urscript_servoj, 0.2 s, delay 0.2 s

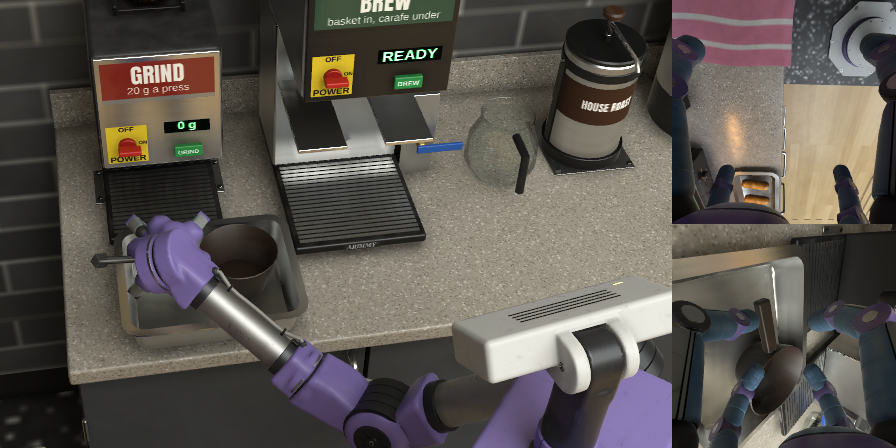R joints 42 -12 75 101 102 -120, 802 -310 134, 47 -58 -67, -25 -81 53, 76, tips 0 -48 179, 48 0 179, 0 47 179, -47 0 179. L joints -5 133 120 -75 77 -88, 444 406 253, 0 0 -100, 0 -100 0, 195, tips 0 110 179, 110 0 179, 0 -110 179, -110 0 179. Camera -92 760 1498, 35 -65 -68, -85 -52 6
servoj([0.7244, -0.2019, 1.3019, 1.7665, 1.7813, -2.0873]) # right
rq_move(156) # right
set_thumb([0.000, -0.048, 0.179]) # right
set_index([0.048, 0.000, 0.179]) # right
set_middle([0.000, 0.047, 0.179]) # right
set_ring([-0.047, 0.000, 0.179]) # right
servoj([-0.0877, 2.3223, 2.0962, -1.3078, 1.3461, -1.5356]) # left
rq_move(0) # left
set_thumb([0.000, 0.110, 0.179]) # left
set_index([0.110, 0.000, 0.179]) # left
set_middle([0.000, -0.110, 0.179]) # left
set_ring([-0.110, 0.000, 0.179]) # left

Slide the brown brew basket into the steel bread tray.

servoj([0.7511, -0.2066, 1.3624, 1.7213, 1.8728, -2.1885]) # right
rq_move(138) # right
set_thumb([0.000, -0.054, 0.179]) # right
set_index([0.055, 0.000, 0.179]) # right
set_middle([0.000, 0.055, 0.179]) # right
set_ring([-0.055, 0.000, 0.179]) # right
